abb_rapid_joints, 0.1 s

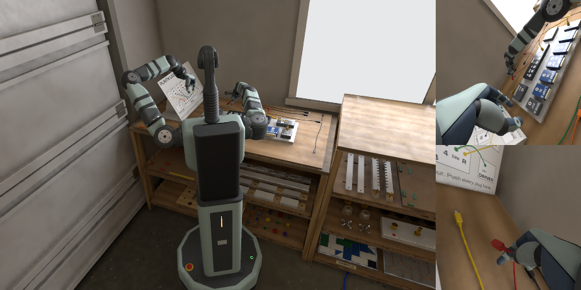R joints 101 8 15 33 6 -31 -7, 752 -225 50, 2 17 -99, 100 -9 0, 0, tips 7 50 100, 17 25 97, 5 41 58, -8 36 47. L joints 147 31 64 100 49 -30 -50, 481 65 308, 0 0 -100, -71 70 0, 13, tips 13 -21 104, 13 -57 105, 5 -37 62, -9 -34 55. Torso joints 645. Base. Camera -1030 117 996, 81 -10 -58, -15 -99 -3
T_ROB_R: MoveAbsJ [100.6,8.3,15.5,32.6,6.4,-30.7,-7.4], vmax, fine, tool0;
T_ROB_R: g_MoveTo 0.0;
T_ROB_R: Set_thumb [7.2,49.8,100.2];
T_ROB_R: Set_index [17.4,24.8,97.2];
T_ROB_R: Set_middle [5.0,41.3,57.5];
T_ROB_R: Set_ring [-8.4,35.9,46.9];
T_ROB_L: MoveAbsJ [147.2,30.7,64.3,100.1,49.0,-30.3,-49.7], vmax, fine, tool0;
T_ROB_L: g_MoveTo 13.0;
T_ROB_L: Set_thumb [12.6,-21.5,104.4];
T_ROB_L: Set_index [12.9,-57.4,105.3];
T_ROB_L: Set_middle [5.3,-36.7,62.3];
T_ROB_L: Set_ring [-8.6,-33.5,55.2];
Set_torso [645.0];
Set_base [0.0,0.0,0.0];

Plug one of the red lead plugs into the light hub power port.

T_ROB_R: MoveAbsJ [95.7,6.0,15.4,25.6,7.0,-32.3,-5.9], vmax, fine, tool0;
T_ROB_R: g_MoveTo 0.3;
T_ROB_R: Set_thumb [14.8,59.5,95.8];
T_ROB_R: Set_index [18.0,22.0,95.2];
T_ROB_R: Set_middle [5.1,39.7,56.8];
T_ROB_R: Set_ring [-8.4,35.9,46.8];
T_ROB_L: g_MoveTo 13.4;
T_ROB_L: Set_thumb [12.7,-20.7,104.6];
T_ROB_L: Set_index [12.9,-57.7,105.3];
T_ROB_L: Set_middle [5.2,-36.7,62.4];
T_ROB_L: Set_ring [-8.6,-33.5,55.3];
